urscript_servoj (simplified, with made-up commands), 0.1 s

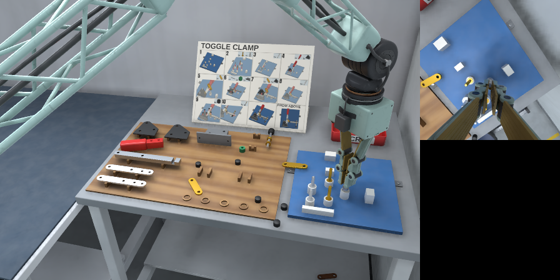R joints 80 56 73 0 51 -3, 197 -942 76, 0 0 -100, -98 -22 0, 6. Torso joints 154. Base. Camera -472 -406 744, 81 -20 -55, -28 -96 -6
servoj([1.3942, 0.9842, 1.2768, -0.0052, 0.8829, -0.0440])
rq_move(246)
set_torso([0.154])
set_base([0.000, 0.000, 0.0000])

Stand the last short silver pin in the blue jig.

servoj([1.3944, 0.9884, 1.2780, -0.0047, 0.8773, -0.0444])
rq_move(255)
